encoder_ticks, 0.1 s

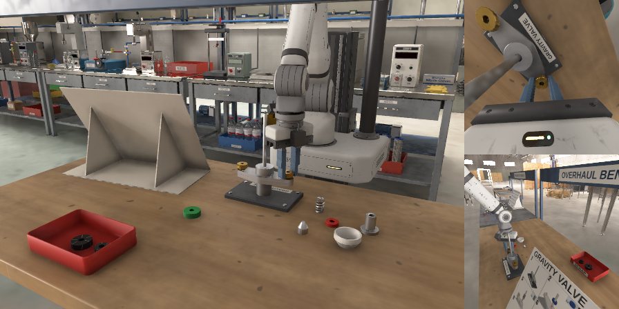R joints -11 18 127 0 36 132, 456 79 84, 0 0 -100, -86 51 0, 26. Torso joints 505. Base. Camera 1275 421 420, -81 -50 -31, -52 85 -1
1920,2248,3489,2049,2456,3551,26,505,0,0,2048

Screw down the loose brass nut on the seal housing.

1920,2248,3488,2049,2456,3592,17,505,0,0,2048
